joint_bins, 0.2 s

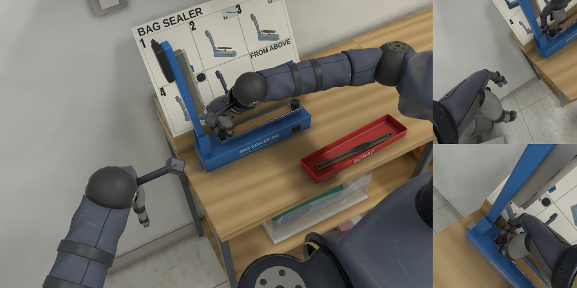R joints 86 7 -88 85 53 -74 66, 579 95 89, -1 0 -100, 96 29 -1, 20, tips 14 30 124, 24 66 125, 6 65 125, -9 41 62, -21 40 56. L joints 91 96 -72 136 79 -75 42, 398 357 184, 0 0 -100, -100 0 0, 70, tips 15 -5 124, 24 -89 125, 7 -89 125, -10 -40 66, -21 -39 60. Torso joints 579. Base. Camera -74 310 810, 64 -19 -74, -41 -90 -12

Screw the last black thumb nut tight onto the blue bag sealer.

127 105 129 110 116 79 194 13 127 127 128 128 128 128 128 128 127 128 128 128 128 127 128 128 128 128 128 128 128 128 185 128 128 128 128 128 128 128 128 128 128 128 128 128 128 128 128 128 128 128
